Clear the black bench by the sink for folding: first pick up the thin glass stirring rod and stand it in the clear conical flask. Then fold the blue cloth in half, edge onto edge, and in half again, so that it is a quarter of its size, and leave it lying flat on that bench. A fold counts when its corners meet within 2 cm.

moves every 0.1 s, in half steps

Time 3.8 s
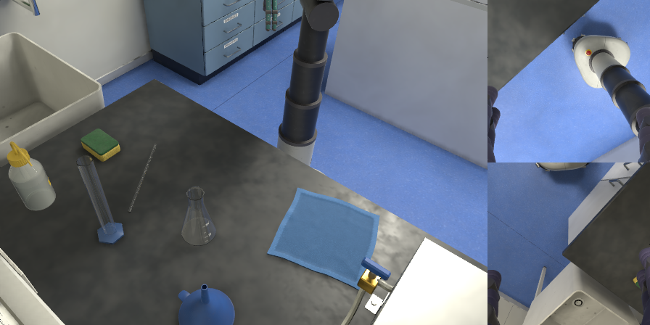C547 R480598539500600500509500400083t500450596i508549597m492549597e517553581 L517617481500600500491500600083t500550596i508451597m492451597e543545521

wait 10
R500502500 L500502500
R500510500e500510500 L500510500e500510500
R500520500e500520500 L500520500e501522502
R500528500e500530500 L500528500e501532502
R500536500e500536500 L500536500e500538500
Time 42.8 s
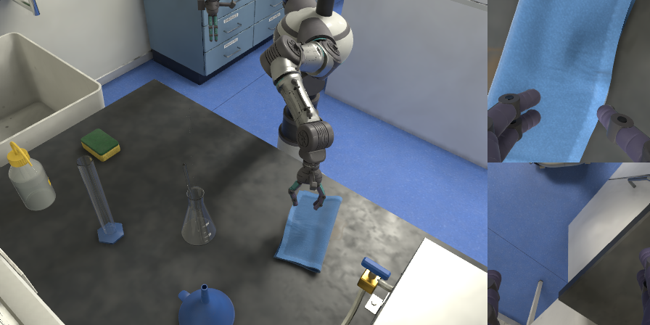C547 R480658539500600500509500400083t500450596i508549597m492549597e517613581 L541689397499595469400501506035t500524596i508477596m492477597e526633462

L526490530517428512500
L527490532517426512500e490510503
L529490531519426511500e493514498
L529490531519426511500
L529490531517424512500
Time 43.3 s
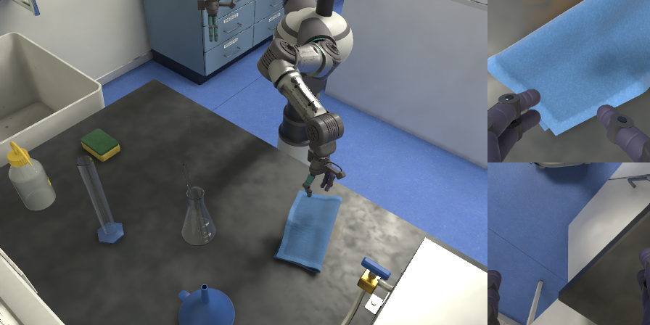C547 R480658539500600500509500400083t500450596i508549597m492549597e517613581 L549687406505599487420496441035t500524596i508477596m492477597e524635462

L528492529516428511500
L527498528516434511500
L520510522513446510500
L515524516508462507500
L509538508505478504500
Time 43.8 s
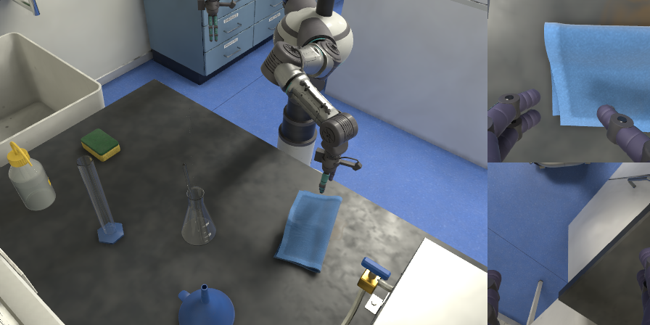C547 R480658539500600500509500400083t500450596i508549597m492549597e517613581 L554690412500600499458499409035t500524596i508477596m492477597e527636460

L502546503
L501542502500498500500
L501530502e496516495
L500516500e495516496
Le499506498
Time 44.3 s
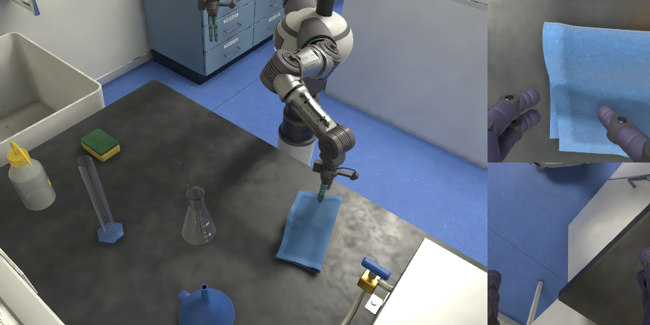C547 R480658539500600500509500400083t500450596i508549597m492549597e517613581 L555698412500600500460499408035t500524596i508477596m492477597e526640458

hold
hold
hold
L500502500
L500506503500498500500
L498508504
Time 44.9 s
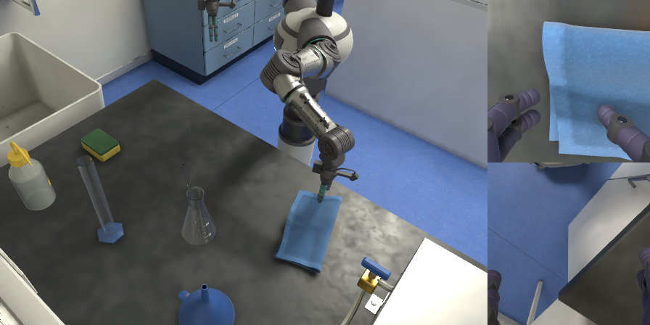C547 R480658539500600500509500400083t500450596i508549597m492549597e517613581 L555699413500600499461499408035t500524596i508477596m492477597e526641458

L498508504502498499500
L498508504502498499500
L500508503500498500500
L500510503
L501510502500498500500
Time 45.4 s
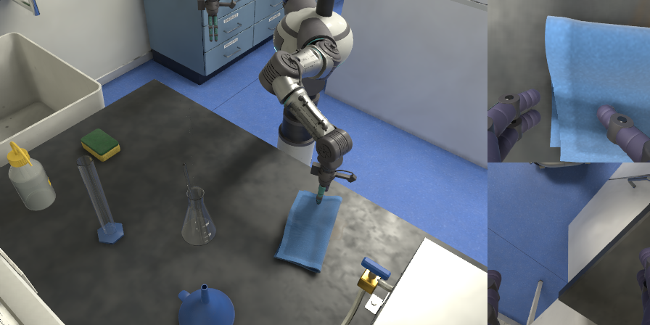C547 R480658539500600500509500400083t500450596i508549597m492549597e517613581 L554702413500600500462500408035t500524596i508477596m492477597e526641458

L500510500
L500510500
L500508500
L500508500
L500510500
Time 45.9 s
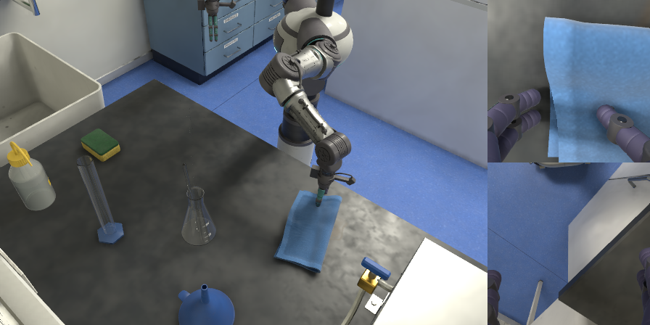C547 R480658539500600500509500400083t500450596i508549597m492549597e517613581 L554704413500600500462500407035t500524596i508477596m492477597e526642457

L500512500
L500498500t500500501
hold
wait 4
Lt500498500i500502500m500502500
Lt500495500i500505500m500505500
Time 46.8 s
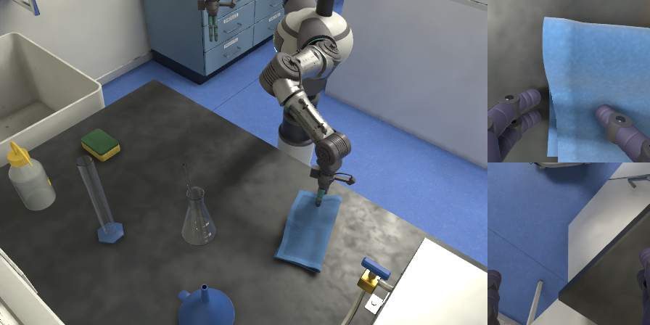C547 R480658539500600500509500400083t500450596i508549597m492549597e517613581 L554704413500600500462500407035t500523596i508477596m492477597e526642457

hold
L501502502t500495500i500505500m500505500
Lt500495500i500505500m500505500
Lt500495500m500505500
Lt500495500i500504500m500505500
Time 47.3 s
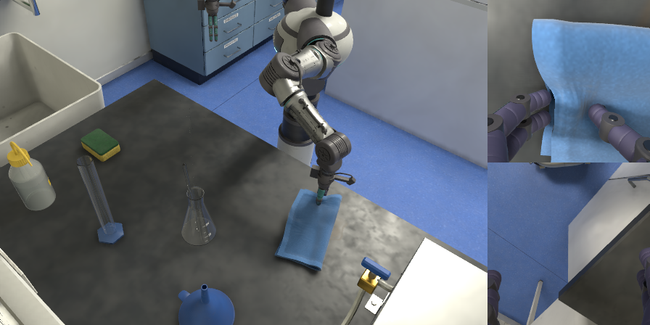C547 R480658539500600500509500400083t500450596i508549597m492549597e517613581 L554704413500600500462500407023t500518596i508483597m492484597e526642457

Lt500495500i500504500m500505500
Lt500495500i500504500m500505500
L501504502t500495500i500504500m500505500
Lt500495500i500505500m500505500
Lt500495500i500505500m500506500
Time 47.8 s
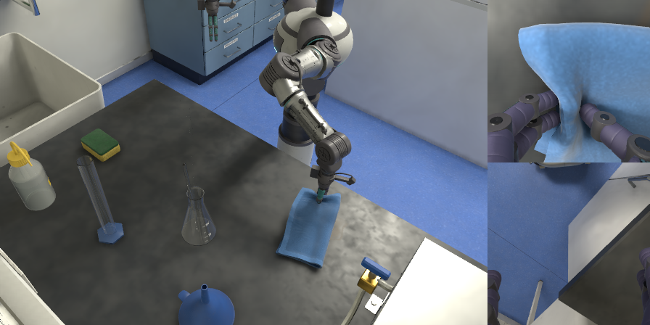C547 R480658539500600500509500400083t500450596i508549597m492549597e517613581 L554704413500600500462500407011t500512596i508489597m492491597e526642457

L500502500t500495500i500505500m500506500
Lt500499500i500505500m500507499
Li500506500m500508499
Lt500500499i500507499m500508498
L500504500i500507499m500508498
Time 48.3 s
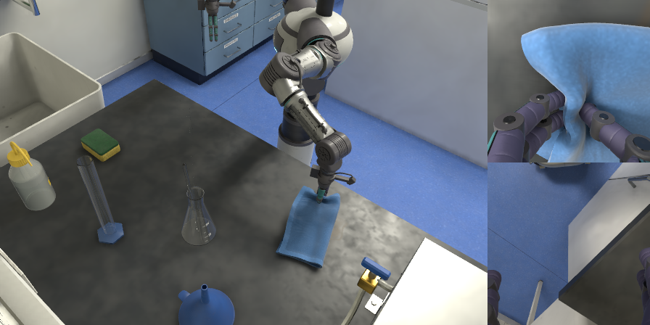C547 R480658539500600500509500400083t500450596i508549597m492549597e517613581 L554704413500600500462500407007t500512596i508494598m492495598e526642457

Li500508499
Lt500499500
Lt500496499i500505498
Lt500489496i500508495m500509495
Lt500484494i500512493m500513493
L500502500t500484493i500512493m500514493
Lm500513493
hold
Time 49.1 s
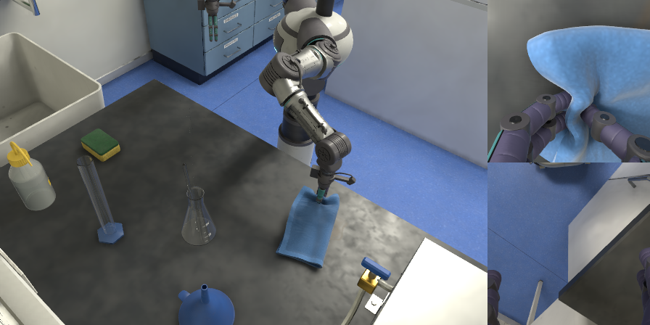C547 R480658539500600500509500400083t500450596i508549597m492549597e517613581 L554704413500600500462500407003t500513596i508498597m492498597e526642457

hold
L499496496
L495490491
L493480485
L492470476
L488462469
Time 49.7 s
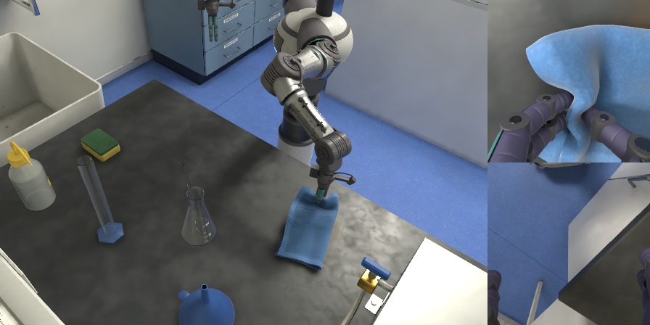C547 R480658539500600500509500400083t500450596i508549597m492549597e517613581 L553700410500600500462500407003t500513596i508498597m492499597e527642457

L485458464
L482458458
L482460451497500500500
L479468448493500501500
L478478446487500503500
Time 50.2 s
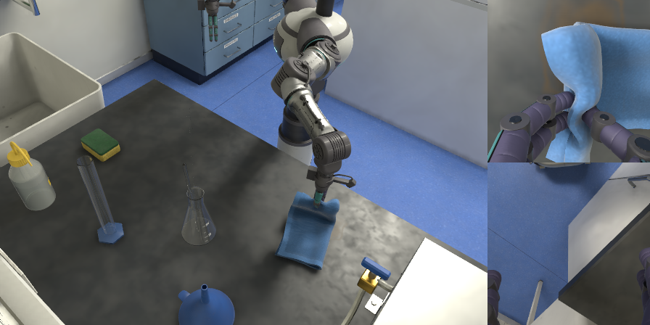C547 R480658539500600500509500400083t500450596i508549597m492549597e517613581 L549690399500600499462499407003t500513596i508498597m492499597e534643452

L478492446481500505500
L478504449478500504500
L480514455477500503500
L484520460478500504500
L486526465480500503500
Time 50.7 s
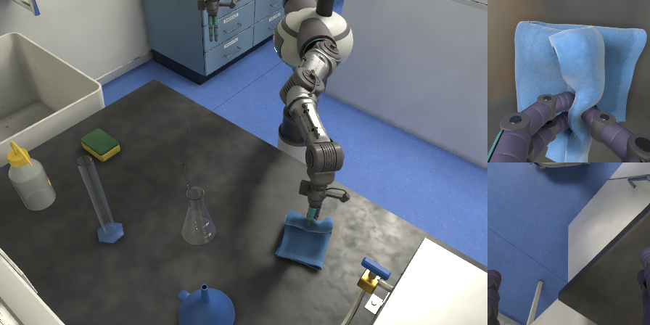C547 R480658539500600500509500400083t500450596i508549597m492549597e517613581 L542691384497598479463479410003t500513596i508498597m492499597e539647449

L489528470480500503500
L490526475482500504500
L490524477485500504500
L492518483488500501500
L496510488491500502500
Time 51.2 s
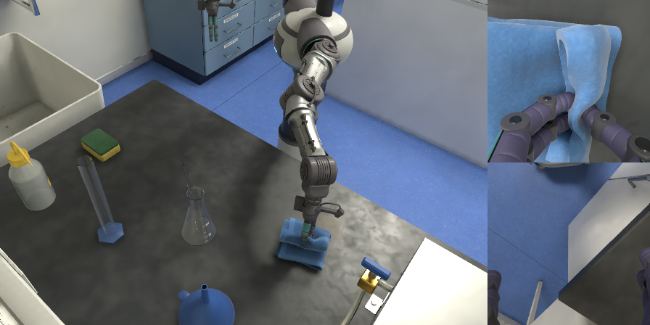C547 R480658539500600500509500400083t500450596i508549597m492549597e517613581 L540698377494593465464465414003t500513596i508499596m492500597e539652448

L498504494
Li500510495
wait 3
Lt500487494i500508496m500509495
Lt500495497i500497499m500497498
Lt500504499i500485500m500485500
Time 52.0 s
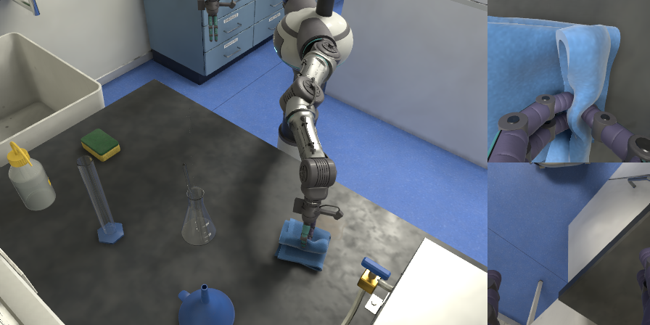C547 R480658539500600500509500400083t500450596i508549597m492549597e517613581 L539698377494593463464463414005t500513596i508497596m492497596e539652448

Lt500508500i500482500m500481500
Lt500509501i500482501m500482501
Li500491500m500490500
Lt500502500i500497500m500496500
hold
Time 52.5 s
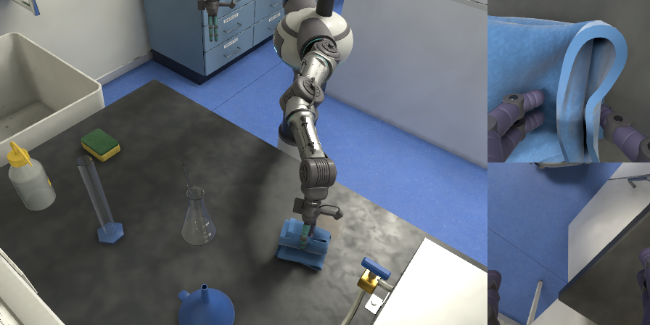C547 R480658539500600500509500400083t500450596i508549597m492549597e517613581 L539698377494593463464463414031t500521596i508479596m492480597e539652448

hold
hold
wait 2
L500498500
L499498498
L499494498
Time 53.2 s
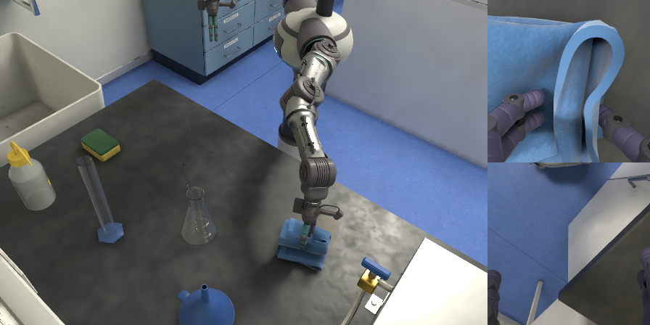C547 R480658539500600500509500400083t500450596i508549597m492549597e517613581 L539698376494593463464463414030t500521596i508480596m492480597e539652448

L500488497497500500500
L501480494494500499500
L498472491491500502500
L502470486487500503500
L511472479483500501500
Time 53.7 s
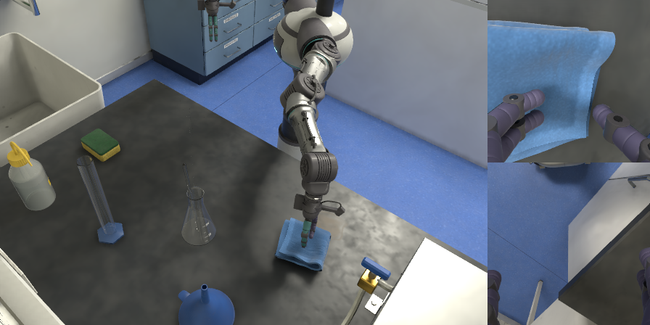C547 R480658539500600500509500400083t500450596i508549597m492549597e517613581 L539693375493591458464459416030t500521596i508480596m492479597e539650448

L519480472480500503500
L524492469477500503500
L523504472478500502500
L517518479486500501500
L509528488493500501500e504526495
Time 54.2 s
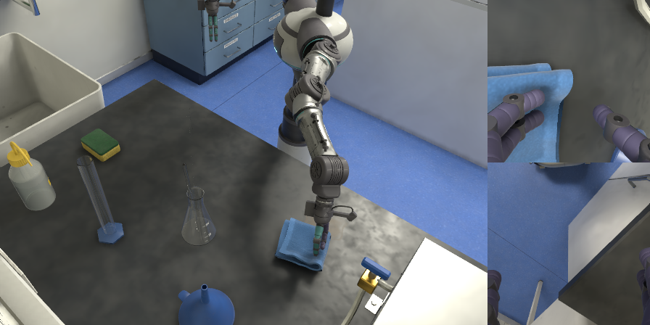C547 R480658539500600500509500400083t500450596i508549597m492549597e517613581 L544692367491581442465443426030t500521596i508480596m492479597e542651447

L504534495e500526497
L502530499
L500522500
L501512502
hold
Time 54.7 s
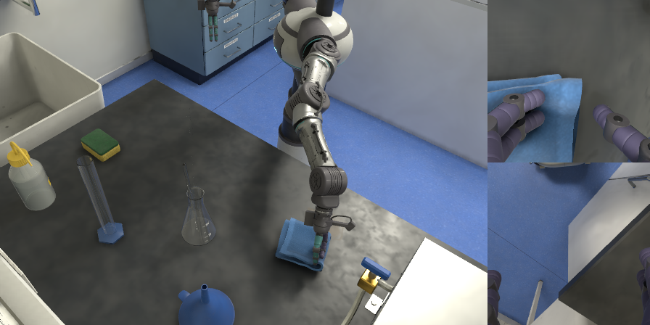C547 R480658539500600500509500400083t500450596i508549597m492549597e517613581 L545698366492580441465442427030t500521596i508480596m492480597e542655446

hold
L500500500
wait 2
L500494500t500504500i500495500m500495500
L500486500t500507500i500491500m500490500
L500476500t500510500i500486500m500485500
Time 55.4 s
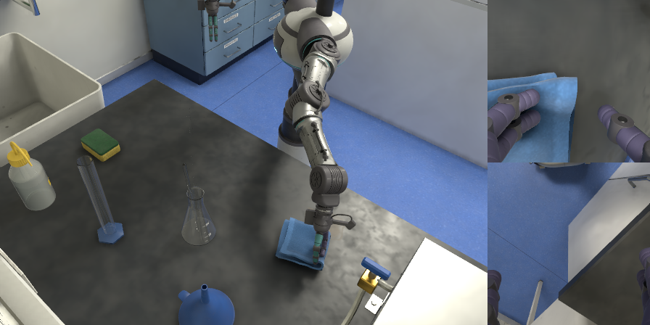C547 R480658539500600500509500400083t500450596i508549597m492549597e517613581 L545696366492580441465442426040t500526596i508475597m492475597e542654446

L501466502t500511500i500488500m500485500
L504458505t500511500i500489500m500489500
L509456508504500499500t500510500i500492500m500492500
L518456516510500497500m500496500
L527458525515500496500i500497500
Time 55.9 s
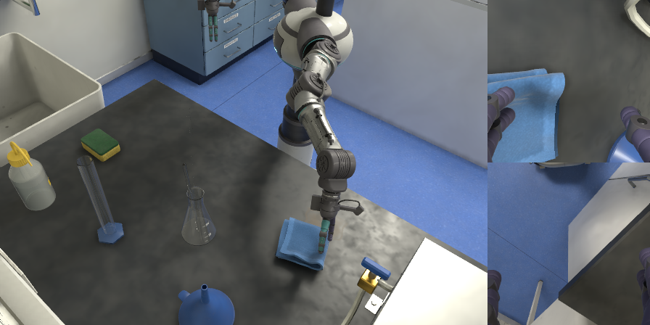C547 R480658539500600500509500400083t500450596i508549597m492549597e517613581 L548686369493583445464446424068t500540596i508461597m492460597e542648447

L536460533519500495500
L541462539521498494500
L544464540522498493500
L542464538522500493500
L541466536521500494500
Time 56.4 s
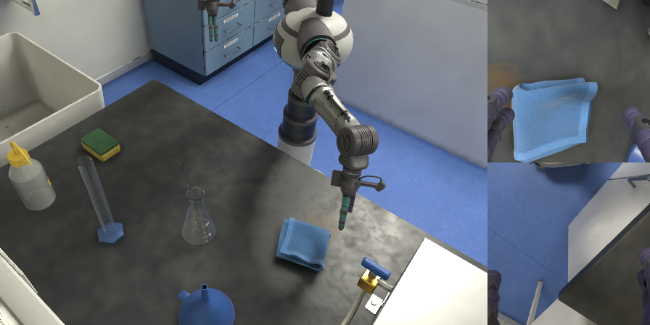C547 R480658539500600500509500400083t500450596i508549597m492549597e517613581 L559676379498593462462464415069t500541596i508460597m492460597e545641449

L536468533519498495500
L527478525515498496500
L517486515510500497500
L506492508
L502498503
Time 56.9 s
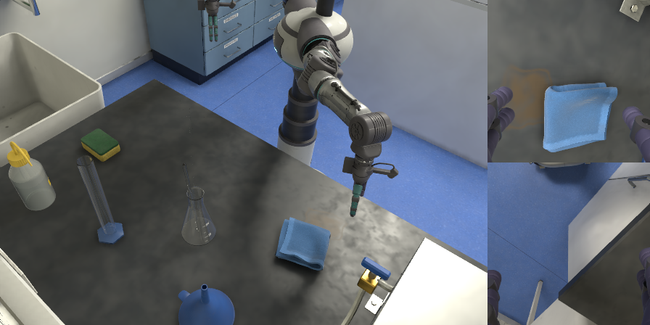C547 R480658539500600500509500400083t500450596i508549597m492549597e517613581 L564671384501596472462474411069t500541596i508460597m492460597e548638449

hold
L500500500
hold
hold
hold
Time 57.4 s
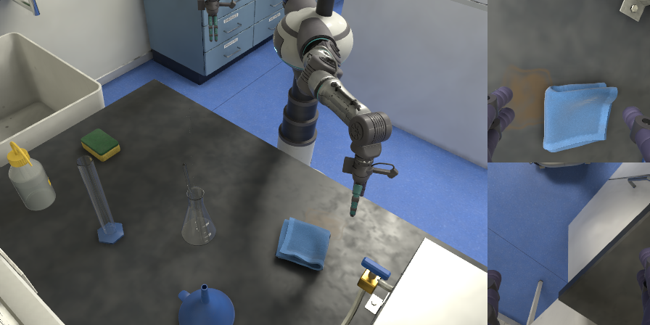C547 R480658539500600500509500400083t500450596i508549597m492549597e517613581 L564671384501596472462474411069t500541596i508460597m492460597e548638449

hold
hold
hold
hold
hold
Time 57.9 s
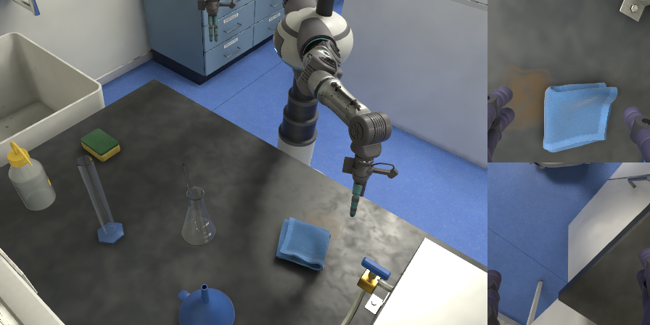C547 R480658539500600500509500400083t500450596i508549597m492549597e517613581 L564671384501596472462474411069t500541596i508460597m492460597e548638449

done
